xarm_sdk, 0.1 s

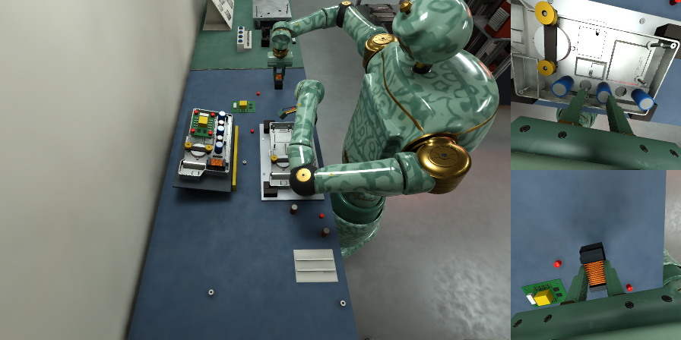R 400 -449 93, -1 1 -100, -100 0 1, 26. L 339 -62 108, 0 0 -100, -4 -100 0, 36. Base. Camera 504 557 819, 1 -55 -84, -100 0 -1
right.set_servo_cartesian([399.8, -449.0, 93.3, 179.5, 0.4, -90.2])
right.set_gripper_position(198)
left.set_servo_cartesian([339.0, -62.4, 107.8, 179.9, -0.1, -2.4])
left.set_gripper_position(282)
base.move(0.0, 0.0, 0.0)

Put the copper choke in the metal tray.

right.set_servo_cartesian([399.4, -431.2, 139.6, 179.5, 0.4, -87.7])
right.set_gripper_position(121)
left.set_servo_cartesian([347.3, -19.7, 122.7, 180.2, -0.1, -10.3])
base.move(-0.1, 0.0, 0.0)
